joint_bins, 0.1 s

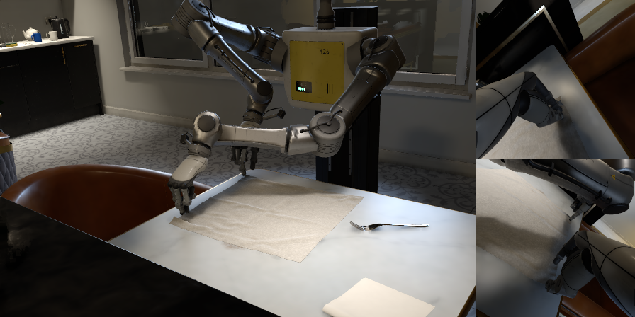R joints 111 32 -115 125 -131 63 -52, 483 -42 39, 0 1 -100, 100 7 0, 22, tips 14 24 134, 17 78 136, 7 47 80, -11 44 71. L joints 62 9 -50 66 20 -79 61, 792 -24 26, 0 0 -100, -100 -7 0, 0, tips 17 -44 134, 20 -56 136, 7 -47 76, -11 -43 67. Torso joints 602. Camera 1631 878 588, -72 -61 -33, -62 78 -6

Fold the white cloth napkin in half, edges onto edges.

128 129 128 127 128 127 127 53 128 128 128 128 128 128 128 128 128 128 128 128 129 128 128 127 128 128 128 22 127 136 129 127 119 129 128 128 130 128 128 129 128
